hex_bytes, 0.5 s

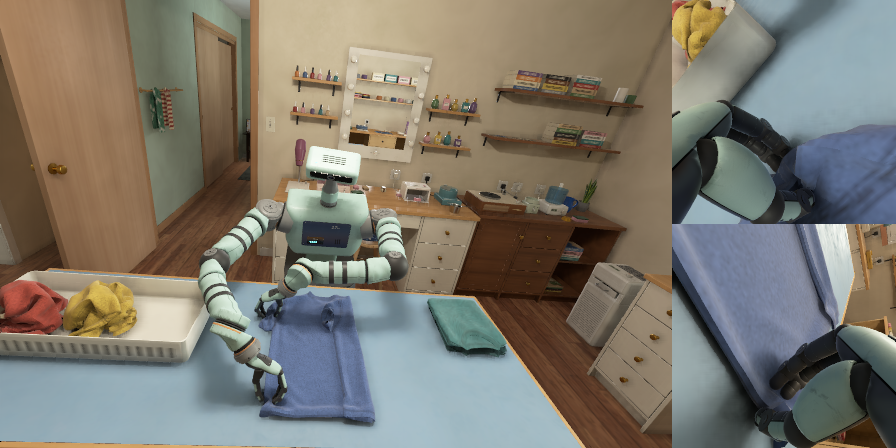R -88 700 498, 4 91 -42, 100 -1 7, 18, tips 13 26 103, 17 56 105, 4 57 105. L -140 701 789, 1 100 0, 100 -1 7, 23, tips 12 -22 104, 18 -56 105, 3 -60 105. Base. Camera 1514, 5 41 91, 99 -11 0

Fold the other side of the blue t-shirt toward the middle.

7FE80680D800800800FFF8349317567FE72578D7FD7607C9800800800800800800FFF8027B57EC7FB85C7E380A86E7F4800800800
